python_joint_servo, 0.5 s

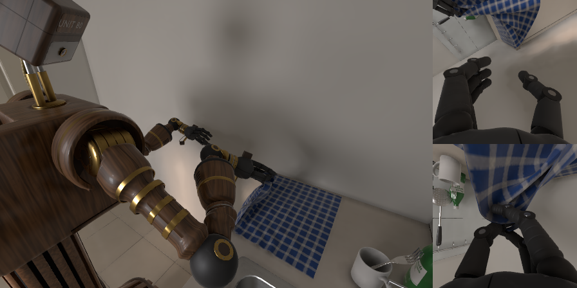R joints -10 65 137 0 -99 -21, 472 -517 1114, 56 -70 -44, 70 69 -21, 0, tips 0 11 138, 23 -14 140, 0 20 152, -23 -13 139. L joints 36 -11 72 -118 85 79, 665 -77 1062, 13 -95 -28, 48 30 -82, 49, tips 0 34 145, 23 -32 147, 0 -32 147, -23 -33 147. Torso joints 808. Camera -137 -731 1569, 72 53 -45, 59 -81 -2
right.servo_j([-0.175, 1.131, 2.398, 0.007, -1.721, -0.372])
right.gripper.move(0.000)
right.move_thumb(0.000, 0.011, 0.138)
right.move_index(0.023, -0.014, 0.140)
right.move_middle(0.000, 0.020, 0.152)
right.move_ring(-0.023, -0.013, 0.139)
left.servo_j([0.624, -0.185, 1.249, -2.052, 1.479, 1.378])
left.gripper.move(0.049)
left.move_thumb(0.000, 0.034, 0.145)
left.move_index(0.023, -0.032, 0.147)
left.move_middle(0.000, -0.032, 0.147)
left.move_ring(-0.023, -0.033, 0.147)
torso.move(0.808)

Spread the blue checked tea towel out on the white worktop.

right.servo_j([-0.004, 1.387, 2.123, 0.741, -1.917, -0.273])
right.move_thumb(0.000, 0.022, 0.130)
right.move_index(0.023, -0.013, 0.139)
right.move_middle(0.000, -0.012, 0.138)
left.move_index(0.023, -0.033, 0.147)
left.move_middle(0.000, -0.033, 0.147)
